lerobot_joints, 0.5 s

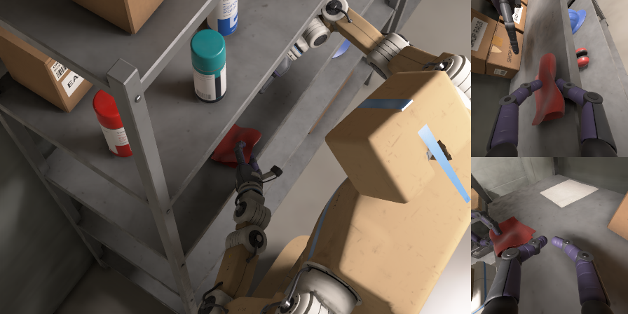R joints 32 25 1 49 -79 -6 101, 493 -225 1014, 39 80 -46, 83 -52 -20, 6, tips 0 -12 146, 0 11 147. L joints 32 13 -86 85 10 -24 70, 389 -94 975, 54 -72 -45, -64 0 -77, 20, tips 0 18 145, 0 -19 147. Torso joints 689. Camera 8 523 2578, 23 -34 -91, -83 -56 0
{"right_j1.pos": 32.3, "right_j2.pos": 24.9, "right_j3.pos": 1.3, "right_j4.pos": 48.9, "right_j5.pos": -79.4, "right_j6.pos": -6.4, "right_j7.pos": 101.0, "right_grip.pos": 5, "right_thumb_x.pos": 0.0, "right_thumb_y.pos": -11.5, "right_thumb_z.pos": 146.1, "right_index_x.pos": 0.0, "right_index_y.pos": 10.8, "right_index_z.pos": 146.9, "left_j1.pos": 31.9, "left_j2.pos": 13.3, "left_j3.pos": -85.6, "left_j4.pos": 85.2, "left_j5.pos": 9.8, "left_j6.pos": -23.8, "left_j7.pos": 70.3, "left_grip.pos": 16, "left_thumb_x.pos": 0.0, "left_thumb_y.pos": 17.6, "left_thumb_z.pos": 145.2, "left_index_x.pos": 0.0, "left_index_y.pos": -19.5, "left_index_z.pos": 146.6, "t1.pos": 689.0}

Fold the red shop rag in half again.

{"right_j1.pos": 32.3, "right_j2.pos": 24.9, "right_j3.pos": 1.4, "right_j4.pos": 49.0, "right_j5.pos": -79.4, "right_j6.pos": -6.4, "right_j7.pos": 101.0, "right_grip.pos": 5, "right_thumb_x.pos": 0.0, "right_thumb_y.pos": -11.7, "right_thumb_z.pos": 146.1, "right_index_x.pos": 0.0, "right_index_y.pos": 11.5, "right_index_z.pos": 146.8, "left_j1.pos": 31.6, "left_j2.pos": 13.9, "left_j3.pos": -85.7, "left_j4.pos": 86.5, "left_j5.pos": 10.0, "left_j6.pos": -24.4, "left_j7.pos": 69.9, "left_grip.pos": 20, "left_thumb_x.pos": 0.0, "left_thumb_y.pos": 23.8, "left_thumb_z.pos": 146.9, "left_index_x.pos": 0.0, "left_index_y.pos": -19.1, "left_index_z.pos": 146.6, "t1.pos": 688.9}
